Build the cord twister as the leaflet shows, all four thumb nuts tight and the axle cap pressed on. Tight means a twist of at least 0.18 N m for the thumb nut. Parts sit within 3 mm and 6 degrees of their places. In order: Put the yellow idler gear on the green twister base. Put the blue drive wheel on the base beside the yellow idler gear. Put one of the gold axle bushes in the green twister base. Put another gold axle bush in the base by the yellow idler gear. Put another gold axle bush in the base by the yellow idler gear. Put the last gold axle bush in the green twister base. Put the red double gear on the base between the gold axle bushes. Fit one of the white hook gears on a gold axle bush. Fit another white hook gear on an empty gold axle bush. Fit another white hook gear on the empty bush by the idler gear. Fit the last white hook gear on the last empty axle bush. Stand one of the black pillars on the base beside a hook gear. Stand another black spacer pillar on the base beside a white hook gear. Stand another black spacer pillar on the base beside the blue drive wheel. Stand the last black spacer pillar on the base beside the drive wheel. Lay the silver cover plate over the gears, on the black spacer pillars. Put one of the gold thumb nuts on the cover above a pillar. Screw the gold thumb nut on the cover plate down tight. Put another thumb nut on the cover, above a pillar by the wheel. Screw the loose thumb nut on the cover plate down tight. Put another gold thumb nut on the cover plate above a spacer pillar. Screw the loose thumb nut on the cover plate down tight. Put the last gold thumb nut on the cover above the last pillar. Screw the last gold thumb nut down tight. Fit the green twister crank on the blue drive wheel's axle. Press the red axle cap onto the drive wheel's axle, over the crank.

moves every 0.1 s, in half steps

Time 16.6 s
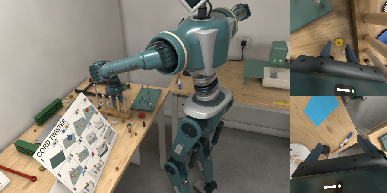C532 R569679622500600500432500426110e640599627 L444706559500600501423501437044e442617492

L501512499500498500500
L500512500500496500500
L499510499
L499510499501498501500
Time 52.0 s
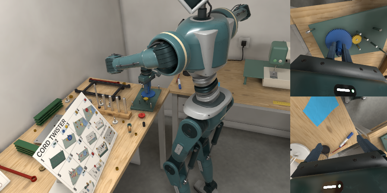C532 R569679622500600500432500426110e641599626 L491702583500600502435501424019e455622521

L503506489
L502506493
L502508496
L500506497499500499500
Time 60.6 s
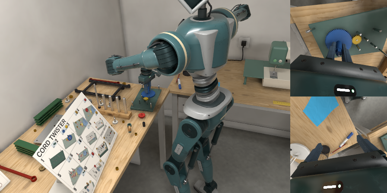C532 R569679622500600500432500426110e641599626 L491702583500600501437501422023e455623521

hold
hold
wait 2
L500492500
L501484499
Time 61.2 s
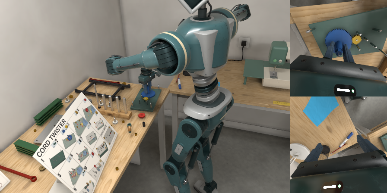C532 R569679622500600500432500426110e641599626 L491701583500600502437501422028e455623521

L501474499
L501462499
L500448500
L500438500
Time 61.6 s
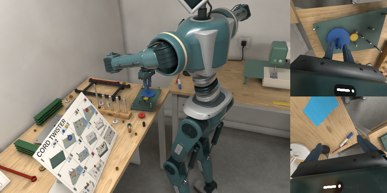C532 R569679622500600500432500426110e641599626 L491693583500600502437501422028e453619520

L499426496500502500500
L493422487500506500500e479454489
L482436468501514501500e472454469
L471454445504522504500
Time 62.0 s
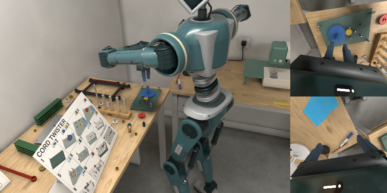C532 R569679622500600500432500426110e641599626 L490677579499600503433501426028e448610516

L463472431504526504500
L462486426504528504500
L462492423504530504500
L462492426504530504500
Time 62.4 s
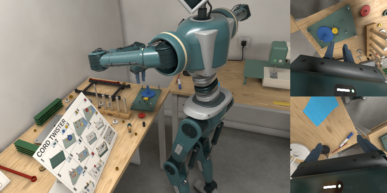C532 R569679622500600500432500426110e641599626 L482673563497600507418501442028e441606499

L459492426505530506500
L461490425507530505500e490478398
L462490423506530503500
L462490421506530503500
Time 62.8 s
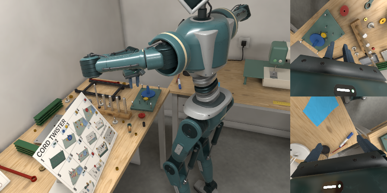C532 R569679621500600500432500426110e641599626 L473671546496599513407501463028e439602475

L462492421506532503500
L462494423507530502500
L462504426506528500500
L462518429504526502500
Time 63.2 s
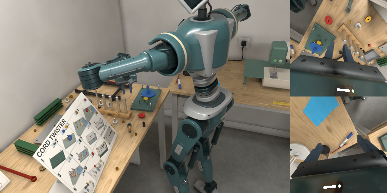C532 R569679621500600500432500426110e641599626 L464670529498598519401501485028e445600448

L466542442504520502500
L469562460503514500500
L474572478
L481574488
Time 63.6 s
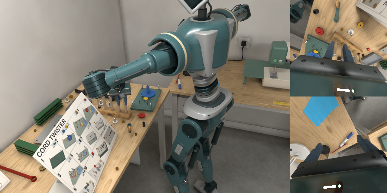C532 R569679621500600500432500426110e641599626 L457682520500598522400501496028e451602438

L487568495e488512522
L492564500
L494554503
L499548501
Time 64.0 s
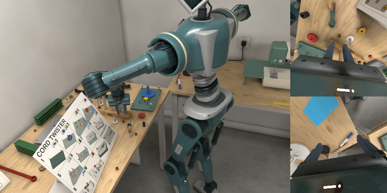C532 R569679622500600500432500426110e641599626 L455696519500598522400501496028e448605443

L500538503
L500530503
L500520503
L499514501
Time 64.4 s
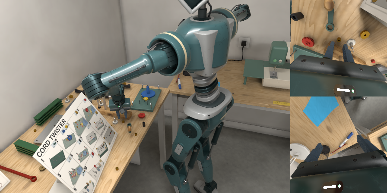C532 R569679622500600500432500426110e641599626 L455703520500598522400501496028e447608446

hold
hold
hold
L500500500
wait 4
L501504501
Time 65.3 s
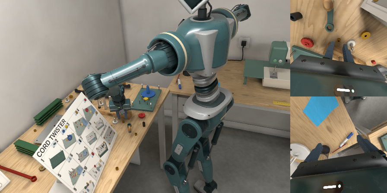C532 R569679622500600500432500426110e641599626 L455704520500598522400501496028e447609447

L501506501
L500510500
L499512499
L500512500
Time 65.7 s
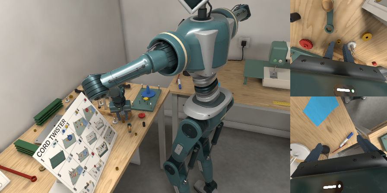C532 R569679622500600500432500426110e641599626 L455707520500598522400501496028e447609448

L501510501
L499510501
L499510501
L501510501
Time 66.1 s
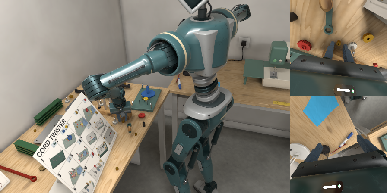C532 R569679622500600500432500426110e641599626 L455709520500598522400501496028e446611449

L501512501
L500510500
L500506500
L500504500
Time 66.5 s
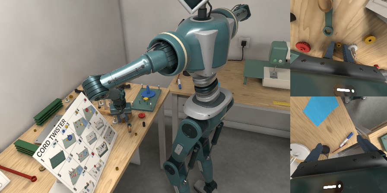C532 R569679622500600500432500426110e641599626 L456711520500598522400501496028e446612450

hold
hold
L500500500500500500495
hold
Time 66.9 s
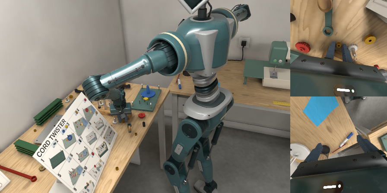C532 R569679622500600500432500426110e641599626 L455711520500598522400501496023e446612450

L500500500500500500495
hold
L500500500500500500495
hold
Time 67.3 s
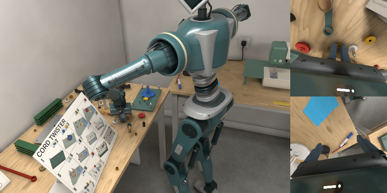C532 R569679622500600500432500426110e641599626 L455711520500598522400501496013e446612450

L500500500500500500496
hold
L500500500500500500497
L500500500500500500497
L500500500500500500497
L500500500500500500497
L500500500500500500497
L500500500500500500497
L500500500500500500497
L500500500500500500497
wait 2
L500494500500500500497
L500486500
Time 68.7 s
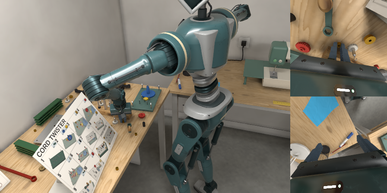C532 R569679622500600500432500426110e641599626 L456710520500598522400501496012e446612450

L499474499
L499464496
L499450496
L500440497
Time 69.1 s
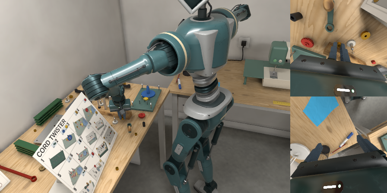C532 R569679622500600500432500426110e641599626 L455703520500598522400501496012e447608446

L501428499e510468475
L500420500
L501418501
L504418504
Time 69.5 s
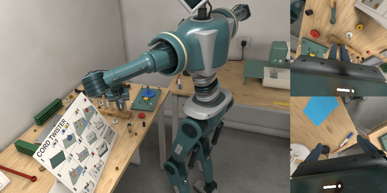C532 R569679622500600500432500426110e641599626 L455685519500598522400501496012e450602439

L508422514499498501497
L516426529500494500497
L528448548499490499500
L536470562499486499500
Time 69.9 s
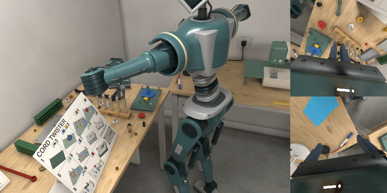C532 R569679621500600500432500426110e641599626 L459670526499598521400501491011e448599442

L540490570500484500497e458498587
L539500572500484500500
L541504574500484500500
L539508572500484500500
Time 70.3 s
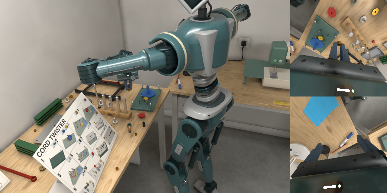C532 R569679621500600500432500426110e641599626 L468669542496598521402501479011e440600463

L538520568500486500500
L538532562501488499500
L531546545
L519554529501496501500e505528547
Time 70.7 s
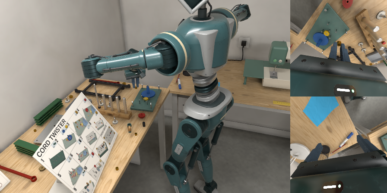C532 R569679622500600500432500426110e641599626 L476676555495598520404501471011e439606482

L512556516e506526533
L508554512
L507550507
L503544503
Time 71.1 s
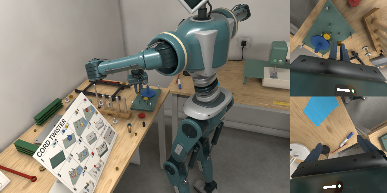C532 R569679622500600500432500426110e641599626 L478688558494598520405500470011e440612488

L503538503
L501534501
L500528500
L497522500
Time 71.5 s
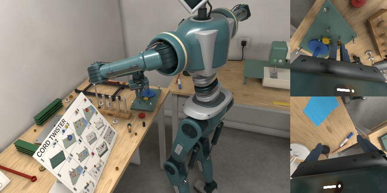C532 R569679622500600500432500426110e641599626 L478696558494598520405500470011e441617489

L499514501
L500508500
hold
hold
hold
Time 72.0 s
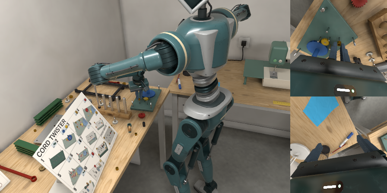C532 R569679622500600500432500426110e641599626 L478698558494598521405500470011e442618489

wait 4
L500504500
L500508500
L499512499
L499510499
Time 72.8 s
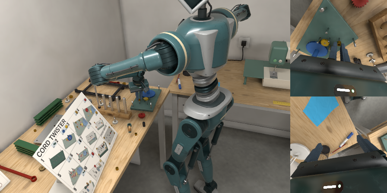C532 R569679622500600500432500426110e641599626 L478699558494598521405500470011e442619489

L500508497
L499510499
L500512500
L500512500
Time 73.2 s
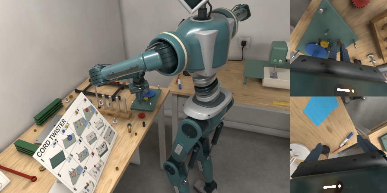C532 R569679622500600500432500426110e641599626 L478701558494598520405500470011e442620489

L500510500
L500510500
L500510500
L500510500
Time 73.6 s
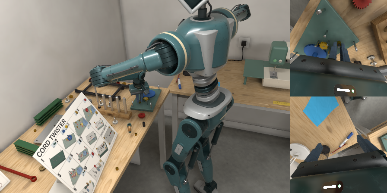C532 R569679622500600500432500426110e641599626 L478703558494598521405500470011e443621490

L500508500e501498504
L500508500e500498506
L500510500
L500510500
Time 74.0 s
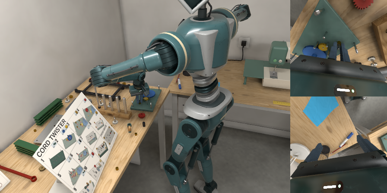C532 R569679621500600500432500426110e641599626 L478705558494598521405500470011e443621490

R500500500 L500500500
hold
hold
hold
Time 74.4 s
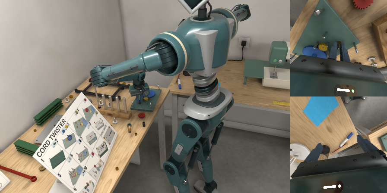C532 R569679621500600500432500426110e641599626 L478705558494598521405500470011e443621490

hold
hold
L500500500500500500514
hold
hold
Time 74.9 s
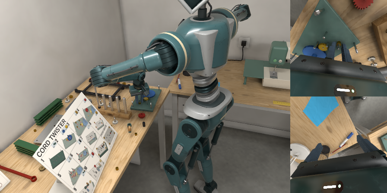C532 R569679621500600500432500426110e641599626 L478705558494598521405500470025e443621490

hold
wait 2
L500494500
L500486500
L500474500
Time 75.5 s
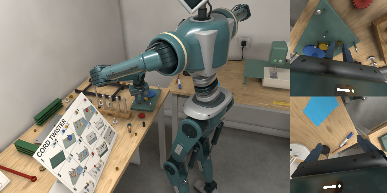C532 R569679621500600500432500426110e641599626 L478704558494598521405500470025e443620490

L499464499
L502454493499498499500
L504450483499496499500
L506464459496488498500
